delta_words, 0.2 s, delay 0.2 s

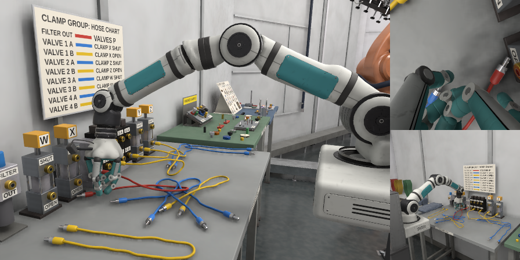R -265 353 790, -6 97 -24, 10 24 96, 57, tips 0 -16 147, -20 7 93, 45 63 147, -9 13 147, 12 4 124. Base. Camera 393, 0 22 98, 100 -1 0

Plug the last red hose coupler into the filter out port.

R down 8 close 1t500501500i500500501m500500500r500500500l500500500 B500500500
